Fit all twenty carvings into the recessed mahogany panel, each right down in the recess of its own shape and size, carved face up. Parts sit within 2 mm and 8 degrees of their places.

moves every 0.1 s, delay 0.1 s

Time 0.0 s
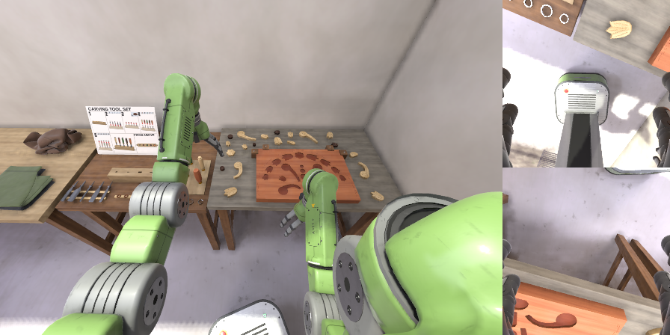C550 R548672330499600500407499464126t518426647i518574647m482574647r482426647e543630256 L453628374499600500593501536126t518574647i518426647m482426647r482574647e452592302 E480549

R500499499 L499499498
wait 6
B501499499
B505493494
L500499498 B512485487
R501501501 B519475480
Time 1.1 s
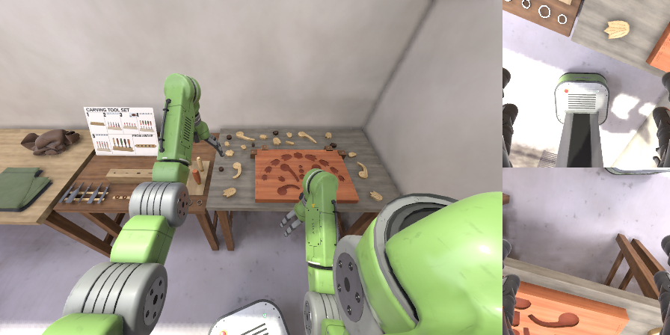C550 R549671331499600500407499464126t518426647i518574647m482574647r482426647e544631258 L454628375499600500593501536126t518574647i518426647m482426647r482574647e453592304 E480549

B526467473
B531459466
B536453461
B538449458
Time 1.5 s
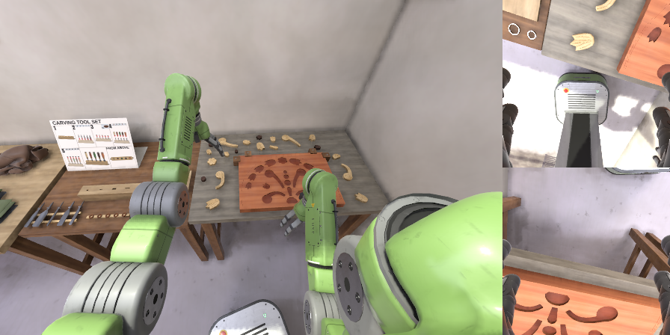C550 R549672331499600500407499464126t518426647i518574647m482574647r482426647e544631256 L454628374499600500593501536126t518574647i518426647m482426647r482574647e453592302 E480549

B540446456
Re500509501 B540445455
B540446455
B538449457
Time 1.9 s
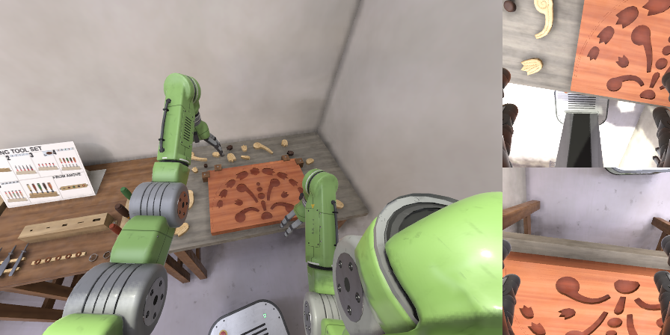C550 R548672330499600500407499464126t518426647i518574647m482574647r482426647e543632255 L453628374499600500593501536126t518574647i518426647m482426647r482574647e452592301 E480549

B536453461
B531459466
B526466472
B520474479
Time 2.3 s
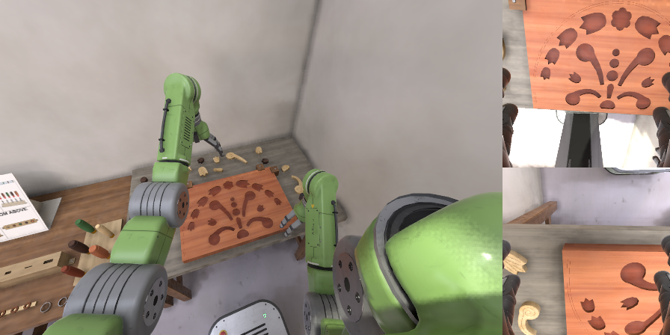C550 R548672329499600499407498464126t518426647i518574647m482574647r482426647e542631253 L453628373498600499593502536126t518574647i518426647m482426647r482574647e451592300 E480549

B513483486
B506493493
B506499498
B513501501
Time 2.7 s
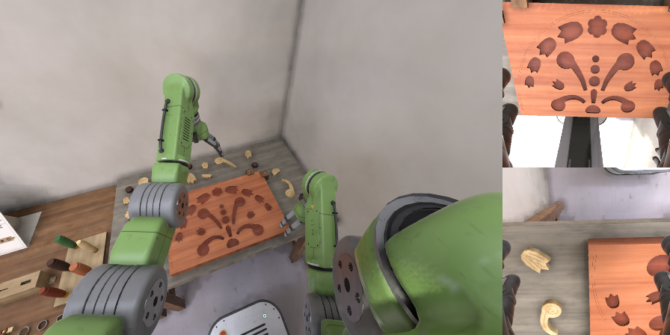C550 R547672329499600500407499464126t518426647i518574647m482574647r482426647e541632255 L452628374498600500593502536126t518574647i518426647m482426647r482574647e450592301 E480549

B523500501
B532500500
B541500500
B547500500
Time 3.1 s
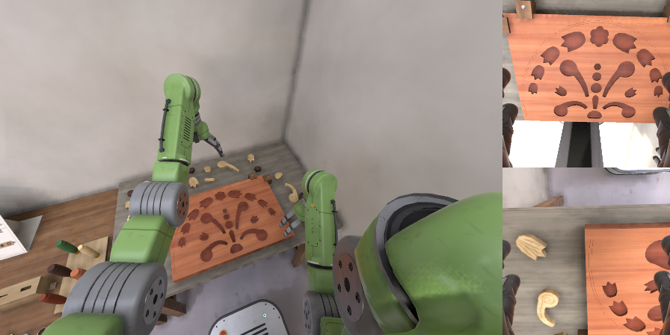C550 R548672331499600500407499464126t518426647i518574647m482574647r482426647e542632258 L453628375498600500593501536126t518574647i518426647m482426647r482574647e451592304 E480549

B550500500
B550500500
B549500501
B545500501
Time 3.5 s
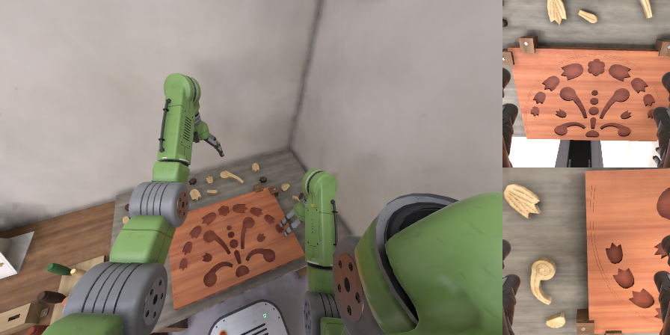C550 R548672330499600499407499464126t518426647i518574647m482574647r482426647e543632255 L453628374499600500593501536126t518574647i518426647m482426647r482574647e452592301 E480549

B540500500
B532500500
B524500500
B513500500
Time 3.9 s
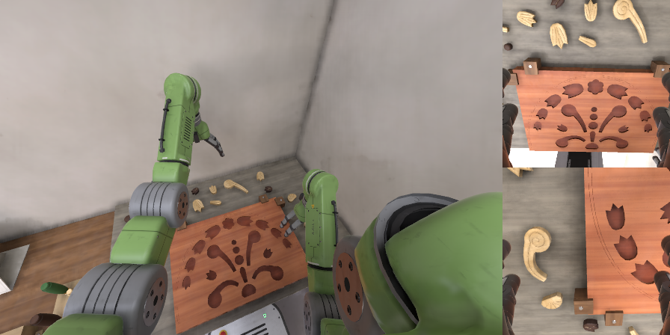C550 R549672329499600499407499464126t518426647i518574647m482574647r482426647e543631254 L454628373499600499593501536126t518574647i518426647m482426647r482574647e452592300 E480549

hold
hold
hold
hold
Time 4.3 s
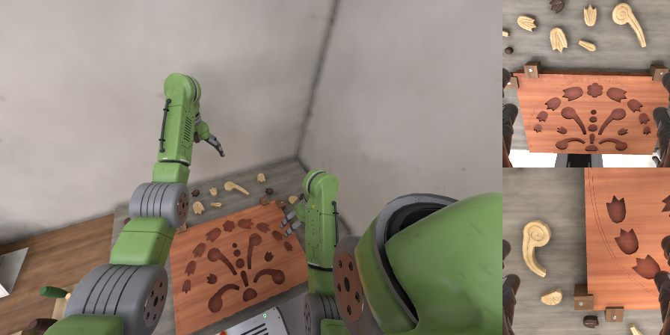C550 R548672330499600500407499464126t518426647i518574647m482574647r482426647e542632256 L453627374498600500593501536126t518574647i518426647m482426647r482574647e452592302 E480549

hold
hold
hold
hold
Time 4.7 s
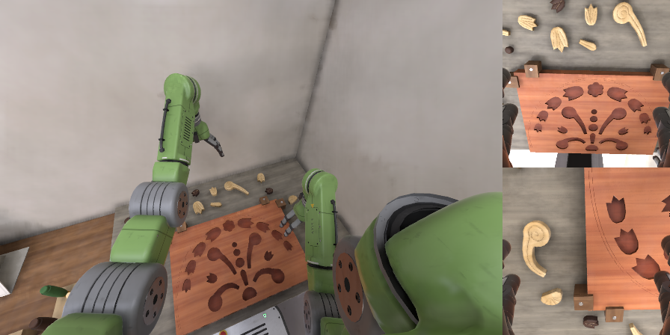C550 R548672330499600499407499464126t518426647i518574647m482574647r482426647e543632255 L453628374499600499593502536126t518574647i518426647m482426647r482574647e452592301 E480549

hold
hold
E501501
E516509
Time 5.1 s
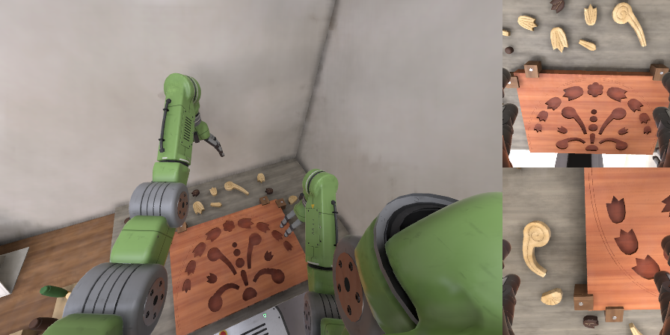C550 R548672330499600500407499464126t518426647i518574647m482574647r482426647e543632256 L453628374499600500593501536126t518574647i518426647m482426647r482574647e452592302 E480549

E543523
E568537
E577543
E562535
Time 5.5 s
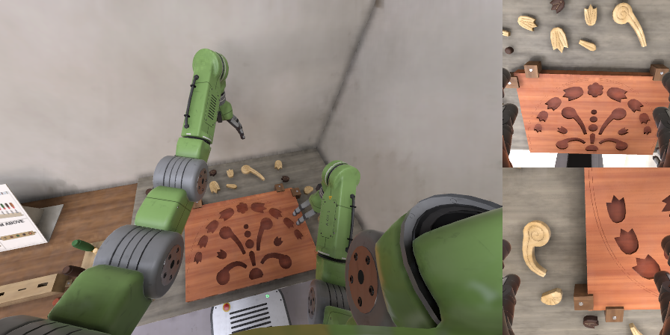C557 R569670319499600500401499485126t518426647i518574647m482574647r482426647e547630248 L485626383499600500599501515126t518574647i518426647m482426647r482574647e468590312 E493556

hold
hold
hold
hold
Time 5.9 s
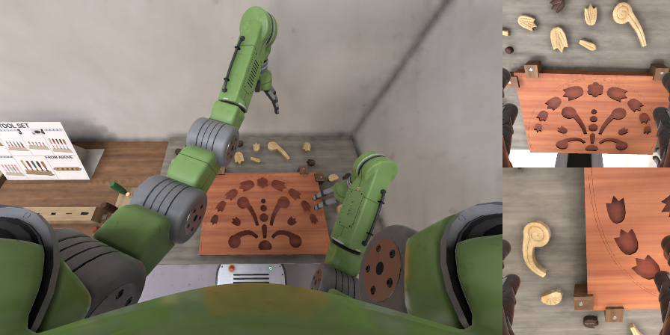C561 R579669311499600500400499498126t518426647i518574647m482574647r482426647e548628243 L505625385499600500600501502126t518574647i518426647m482426647r482574647e479588317 E500560

hold
hold
L498499498t500499500i500501500m500501500r500499500
L495502497500497500500t500494500i500506500m500506500r500494500
L490505496500492500500t500488500i500512500m500512500r500488500
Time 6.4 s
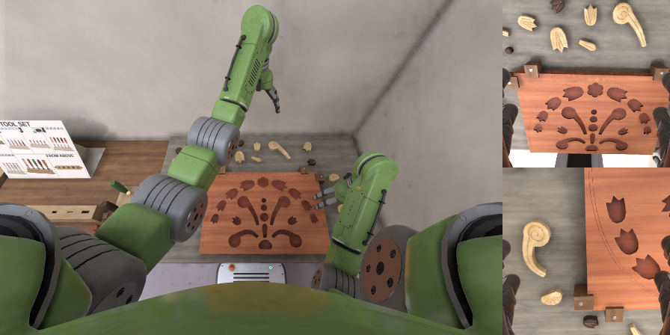C561 R579669311499600500400499498126t518426647i518574647m482574647r482426647e548628243 L505625385499600500600501502126t518573647i518427647m482427647r482573647e478589317 E500560

L477511494500482500500t500489500i500512500m500512500r500488500
L463516493500472500500t500491500i500511500m500511500r500489500
L451522491500462500500t500494500i500511500m500511500r500489500
L443524490500455500500t500495500i500511500m500511500r500489500
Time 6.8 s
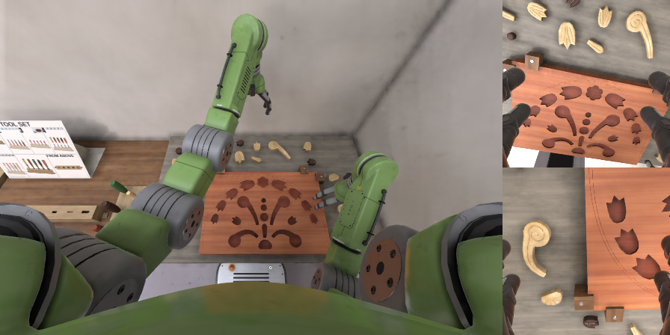C561 R579669311499600500400499498126t518426647i518574647m482574647r482426647e548628243 L494630383499600500594501533103t518560647i518441647m482441647r482559647e470596313 E500560

L439529489500452500500t500495500i500511500m500511500r500489500e468525485
Re500500501 L439533489500452500500t500493500i500511500m500511500r500489500e469523482
L441536488499453500500t500492500i500511500m500511500r500489500e471523482
Re501502501 L445537487499455500500t500491500i500512500m500512500r500488500e474522483
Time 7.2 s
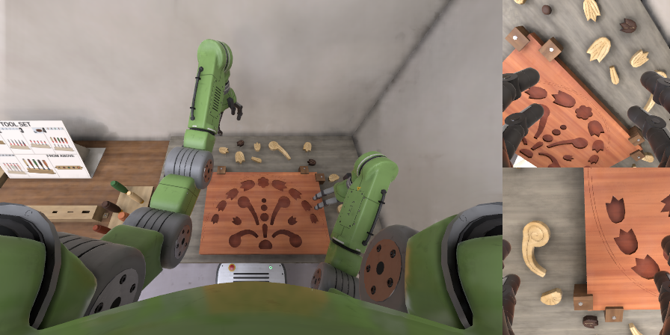C561 R579669311499600500400499498126t518426647i518574647m482574647r482426647e549629243 L469644379500600500552500586082t518552647i518454647m482454647r482546647e458608305 E500560

L455538490500462501500t500491500i500512500m500512500r500488500e480524486
L466539493500471501500t500491500i500512500m500512500r500488500
L479540495500482501500t500492500i500512500m500512500r500488500
L489540496500491500500t500490500i500506500m500506500r500495500
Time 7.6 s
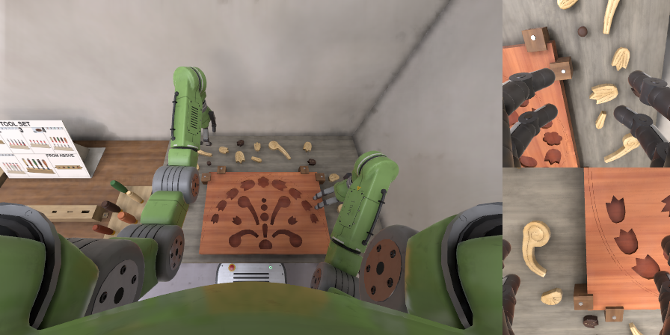C561 R579668311499600500400499498126t518426647i518574647m482574647r482426647e549629244 L452659375500600499504501600057t518541647i518468647m482468647r482532647e451617300 E500560

L496541497t500488500i500506500m500506500r500494500
L498541498t500488500
L500543499t500498499i500506499m500506499r500494499
L501546499t500493498i500513496m500513496r500487496
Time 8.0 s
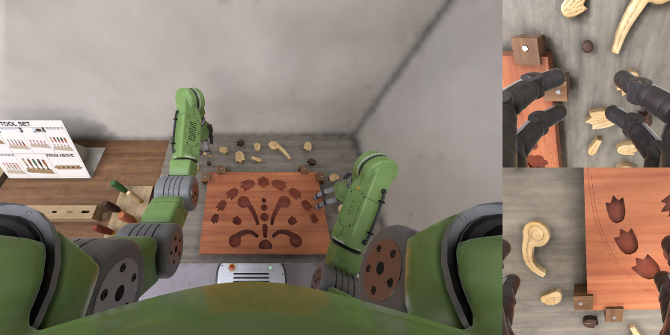C561 R579668311499600500400499498126t518426647i518574647m482574647r482426647e549629243 L450677375500600498499502600037t518528647i518475647m482475647r482525647e451623298 E500560

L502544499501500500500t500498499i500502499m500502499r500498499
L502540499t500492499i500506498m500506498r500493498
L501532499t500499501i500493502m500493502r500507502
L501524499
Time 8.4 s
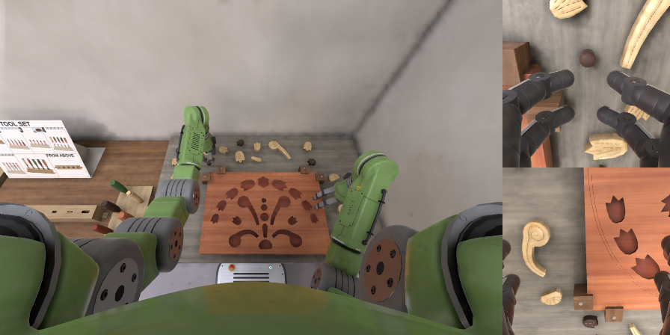C561 R579668311499600500400499498126t518426647i518574647m482574647r482426647e549629243 L450696375500600498499502600025t518523646i518482645m482482645r482518645e451626298 E500560

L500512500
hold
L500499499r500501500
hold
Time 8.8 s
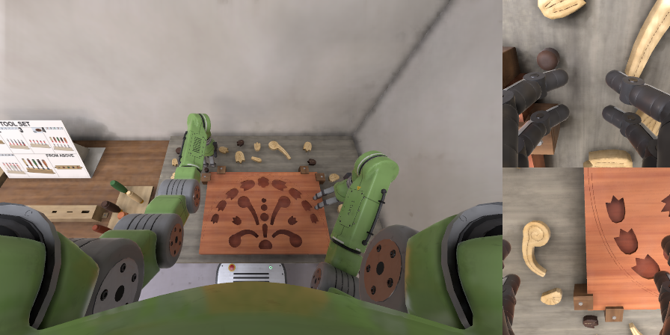C561 R579668311499600500400499498126t518426647i518574647m482574647r482426647e549629243 L450700375500600499499501600032t518524647i518476647m482476647r482524647e451626298 E500560

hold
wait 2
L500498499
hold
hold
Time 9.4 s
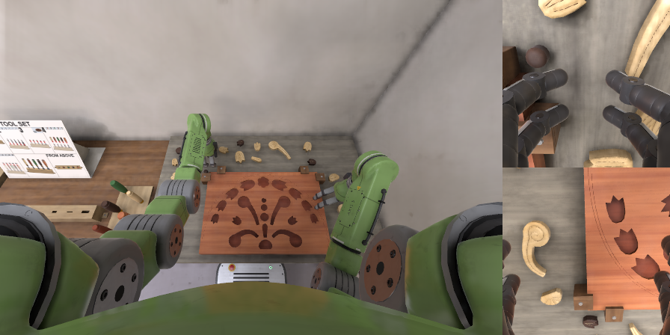C561 R579668311499600500400499498126t518426647i518574647m482574647r482426647e549629243 L450700375500600499499501600032t518524647i518476647m482476647r482524646e451626298 E500560

hold
L499497498500498500500t500498500i500503500m500503500r500498500
L499495498500495500500t500494499i500509498m500509498r500491498
L498495498500492501500t500498499i500503499m500503499r500497499
L498496498500490501500t500501500i500499500m500499500r500500501
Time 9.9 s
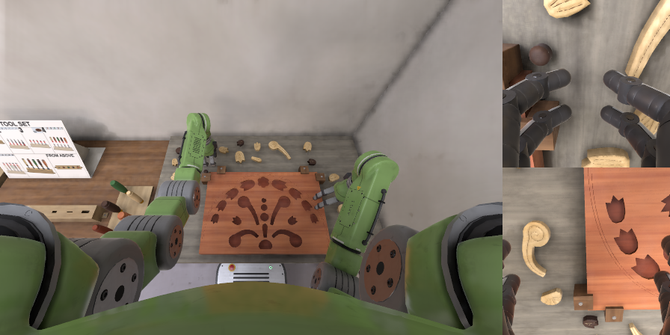C561 R579668311499600500400499498126t518426647i518574647m482574647r482426647e549629243 L450699374500600499493501600023t518520646i518482645m482482645r482519645e451627297 E500560

L498496497500489500500t500502501r500503501
L498496497500488500500
L498497497500486500500
L498499496500485500500
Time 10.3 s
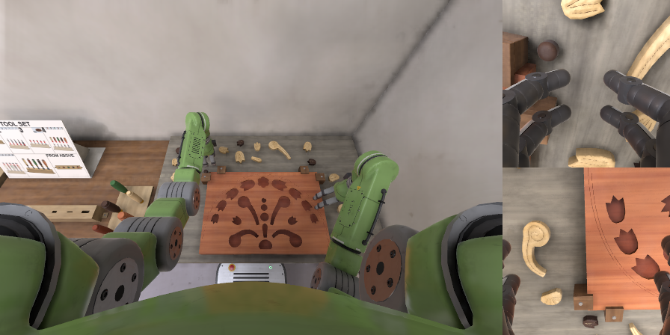C561 R579668311499600500400499498126t518426647i518574647m482574647r482426647e549629243 L449698374500600499475501597028t518522647i518478646m482478646r482522646e451627296 E500560

L497499496500484500500
L497499496500483500500
L497499496500483500500
L497499496500484500500
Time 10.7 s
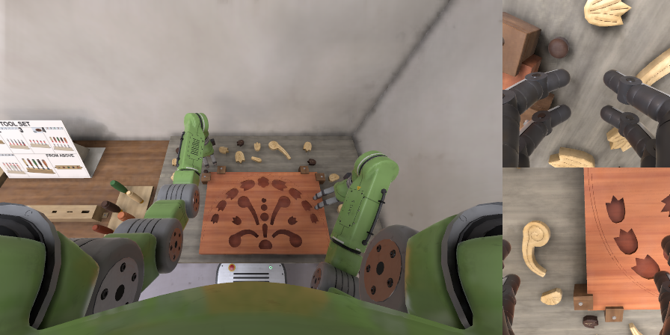C561 R579668311499600500400499498126t518426647i518574647m482574647r482426647e549629243 L448698372500600499453501588028t518522647i518478646m482478646r482522646e450628295 E500560

L497499496500484500500
L498499496500483500500
L497500496500483500500
L497500496500484500500
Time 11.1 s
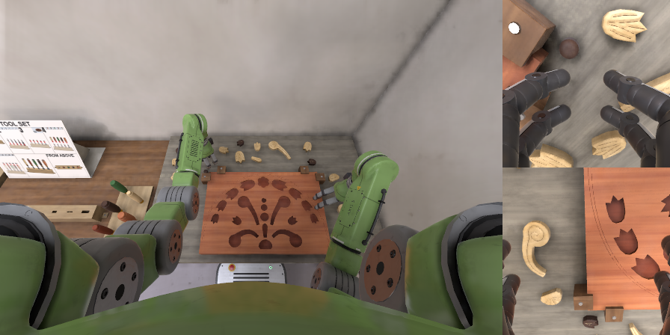C561 R579668311499600500400499498126t518426647i518574647m482574647r482426647e549629243 L447697371500600499433501574028t518522647i518478646m482478646r482522646e450629294 E500560

L497500496500484500500
L498499496500483500500
L498499496500483500500
L498499496500484500500
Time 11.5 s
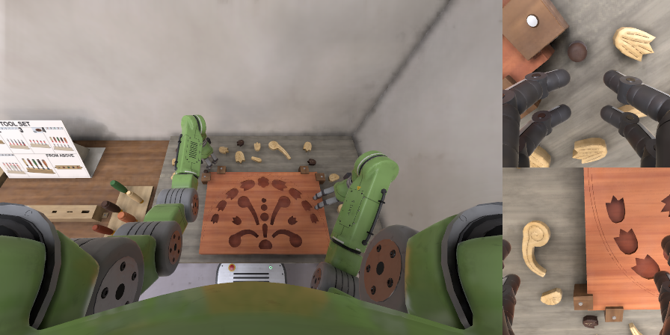C561 R579668311499600500400499498126t518426647i518574647m482574647r482426647e549629243 L446698370501600499417501555028t518522647i518478646m482478646r482522646e450630292 E500560

L497499496500484500500
L497500497500483500500
L497501497500483500500
L498501496500484500500
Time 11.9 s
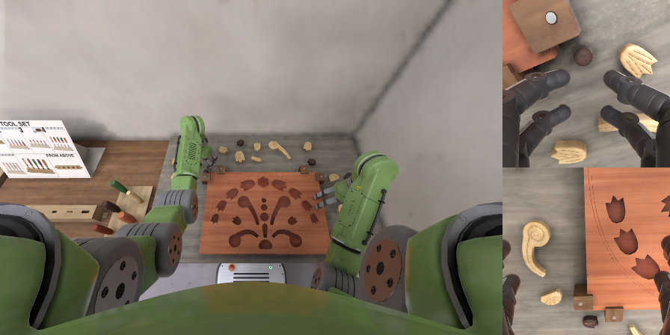C561 R579668311499600500400499498126t518426647i518574647m482574647r482426647e549629243 L444698369501600499406501534028t518522647i518478646m482478646r482522646e449631291 E500560

L498501496500484500500
L497502496500484500500
L497504497500485500500
L497507497500486500500
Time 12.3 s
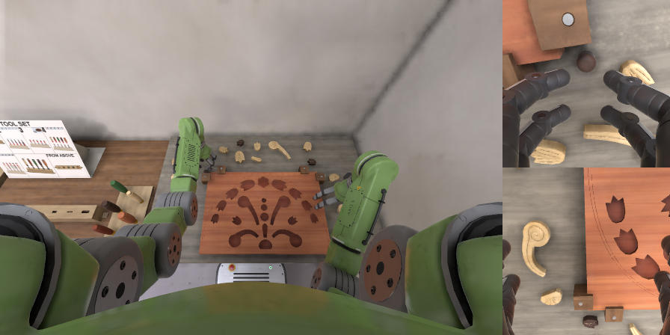C561 R579668311499600500400499498126t518426647i518574647m482574647r482426647e549629243 L443699367501600499401501511028t518522647i518478646m482478646r482522646e449632290 E500560

L497508498501487500500
L497509497501487500500
L498511497500488500500
L499513497500490500500
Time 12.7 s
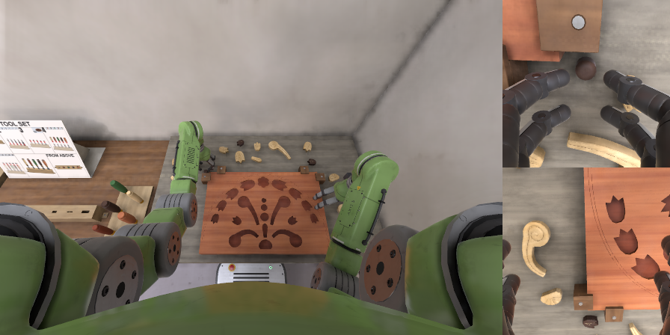C561 R579668311499600500400499498126t518426647i518574647m482574647r482426647e549629243 L442703367501600500400501492028t518522647i518478646m482478646r482522646e448633290 E500560

L499510498500494500500
L499506499
hold
hold
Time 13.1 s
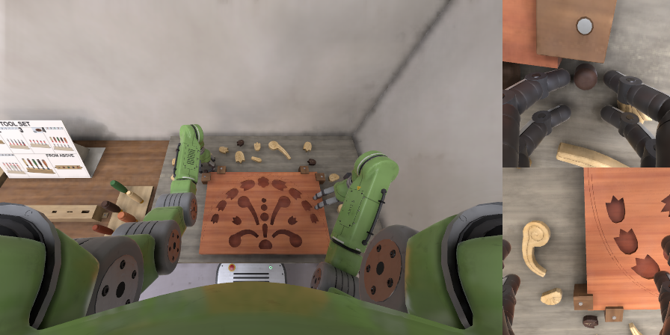C561 R579668311499600500400499498126t518426647i518574647m482574647r482426647e549629243 L442707366501600499401501487028t518522647i518478646m482478646r482522646e448633290 E500560

hold
R501504498500503500500t500505500i500495500m500495500r500505500 L501499499501499500500t500494499i500505500m500505500r500495500
R504509496500508500500t500511500i500489500m500489500r500511500 L501500500t500494499i500510500m500510500r500490500
R510515493500518500500t500512500i500489500m500489500r500511500 Lt500495500r500493500
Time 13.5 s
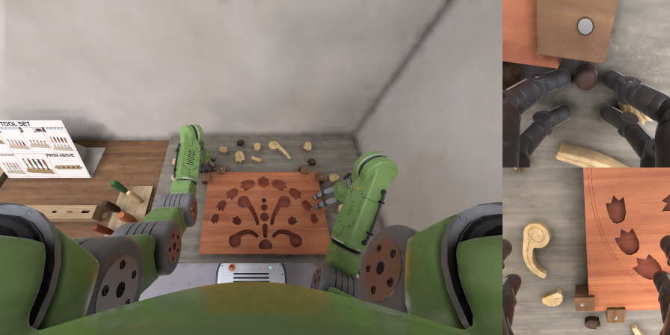C561 R580670311499600500400499503121t518431647i518568647m482568647r482432647e549630243 L442707367501600500401501486020t518518646i518482646m482482646r482518647e448633290 E500560

R515520489500529500500t500510499i500489499m500489499r500511499 Lt500496500i500504500m500504500r500495500
R520525484500539500500t500507500i500489500m500489500r500511500e495512495 L500499499t500498499i500504499m500502499r500497499
R522528481500545499500t500505500i500489500m500489500r500511500 L500498499t500491496i500512495m500510495r500488495
R521529479500548499500t500505500i500488500m500488500r500512500 L499493499t500485494i500522490m500519491r500480491
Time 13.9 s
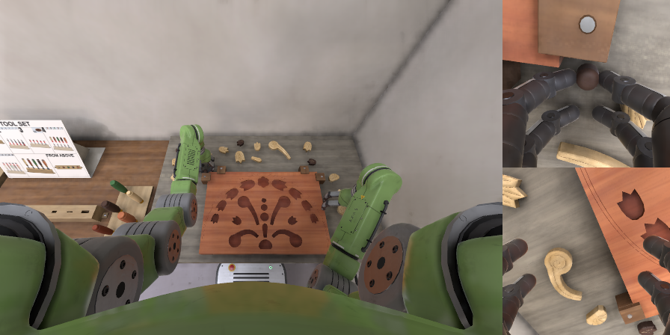C561 R588680305499600500415499553096t518443647i518554647m482554647r482446647e547635241 L442706367501600500401501486016t518517646i518484647m482489645r482511645e448633290 E500560

R521527479500549499500t500506500i500489500m500489500r500511500 L499487498t500484493i500524488m500520490r500480490
R520524478500549500500t500507500i500489500m500489500r500511500 L500480498t500483493i500525488r500485492
R520519477500549499500t500508500i500488500m500488500r500512500 L502475498m500515493
R519512476500549499500t500509500i500490500m500490500r500510500 L509474495
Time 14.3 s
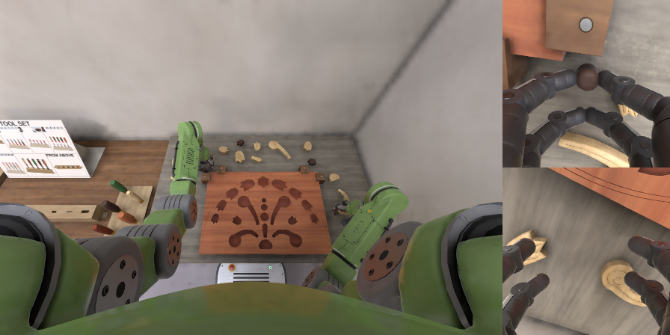C561 R597690296499600501471499596074t518451647i518541647m482541647r482459647e544640240 L442699367501600501401501486015t518516646i518485646m482494643r482505643e448633289 E500560

R519506475500549499500t500509500i500495500m500495500r500505500 L518478489499499500500
R518507474500547500500t500509500i500496500m500496500r500504500 L532486481
R517510476500544500500i500499500m500499500r500501500 L544495474499499500500
R514513480499537499500i500491499m500491499r500509499 L553500468500498500500
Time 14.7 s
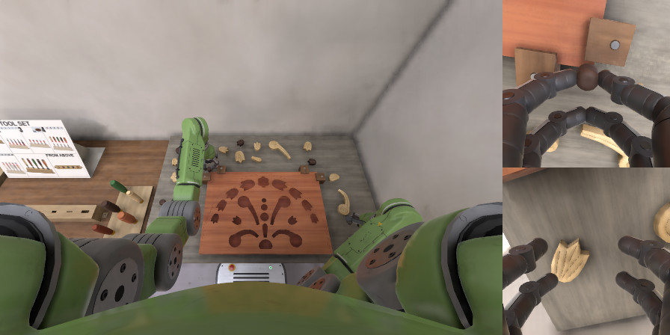C561 R604694286500600501538499592057t518462647i518535647m482535647r482465647e542641241 L455693360501600500401501485015t518516646i518485646m482495643r482505643e453635282 E500560

R510513484499528499500t500502500i500499500m500499500r500501500 L558501466501498500500
R506509490500517499500t500503499i500496499m500496499r500504499 L558501466502498500500
R502505495500509500500t500503500i500503500m500503500r500497500 L558500466503498500500
L557500466504499500500
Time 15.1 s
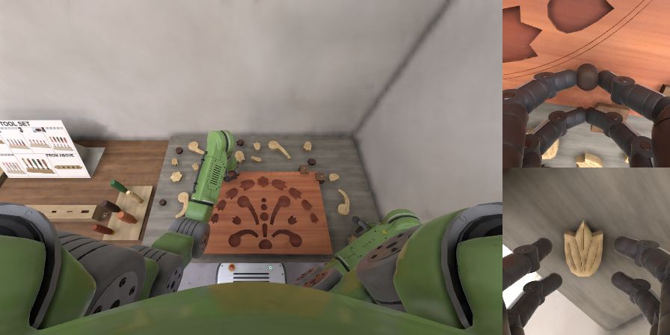C561 R607698281500600501563499578051t518465646i518531646m482531646r482469646e541642242 L479693347500600504402500482015t518516646i518485646m482495643r482505643e459640270 E500560

L557499466505499500500
R500499499 L557500467506498500500
L554500469505498500500
L544502474504499500500
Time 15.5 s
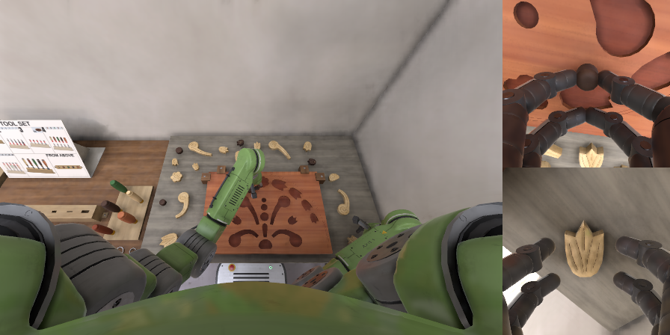C561 R607698281500600500564499577052t518466647i518534646m482534646r482466646e542642242 L502693334498599512402500479015t518516646i518485646m482495643r482505643e463641263 E500560

L534503480504499499500
L521503487
L510501493501500499500
hold
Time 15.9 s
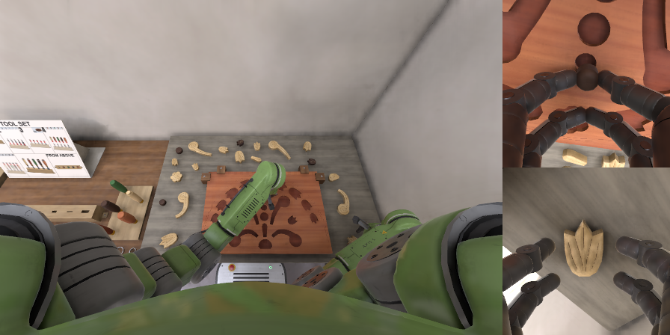C561 R607699281500600500563499577052t518466647i518534646m482534646r482466646e541642242 L513694328498599516402501478015t518516646i518485646m482495643r482505643e465642261 E500560

hold
hold
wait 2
R499499499
hold
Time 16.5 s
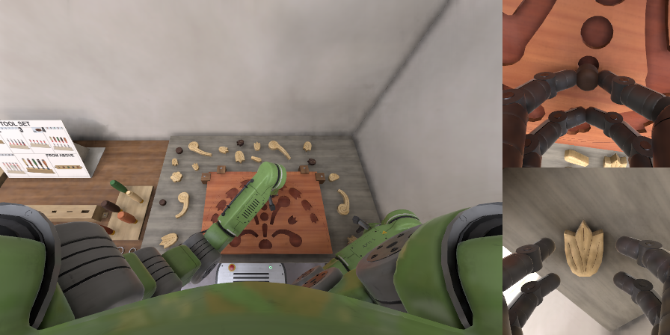C561 R607698281500600501563499577052t518466647i518534646m482534646r482466646e541642242 L513694328498599516402501479015t518516646i518485646m482495643r482505643e465642261 E500560

hold
R498502498 L499507500500501500500
R498504498 L499513500
R498506498500501499500 L499510498501501500500
R499507499 L500503497
